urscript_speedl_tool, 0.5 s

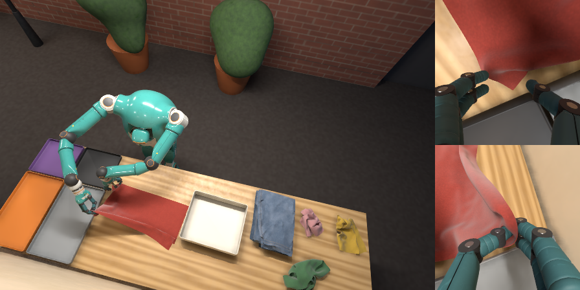R -669 1484 341, 35 74 -57, -40 -43 -81, 0, tips 0 2 142, 12 1 147, -12 3 148. L -634 1633 557, -1 100 0, -70 0 -72, 55, tips 0 36 145, 12 -35 147, -12 -36 147. Base. Camera 2483, 5 87 48, 100 -5 0

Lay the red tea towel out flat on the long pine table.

speedl(in_tool([0.000, 0.000, 0.000, 0.00, 0.00, 0.00]), a=5) # right
rq_move(255) # right
set_thumb([0.000, 0.000, 0.000]) # right
set_index([0.000, 0.000, 0.000]) # right
set_middle([0.000, 0.000, 0.000]) # right
speedl(in_tool([-0.002, -0.001, 0.019, 0.00, 0.00, -0.18]), a=5) # left
rq_move(144) # left
set_thumb([0.000, 0.000, 0.000]) # left
set_index([0.000, 0.000, 0.000]) # left
set_middle([0.000, 0.000, 0.000]) # left
set_base([0.000, 0.000, 0.000])
